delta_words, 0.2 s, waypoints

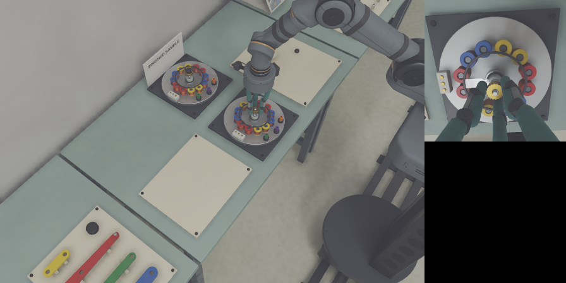R 130 1103 855, 0 100 0, -4 0 100, 26. Base. Camera 2035, -2 84 55, 100 2 0

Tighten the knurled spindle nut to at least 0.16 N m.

R right 1 near 1 cw 10 tipright 1 open 15
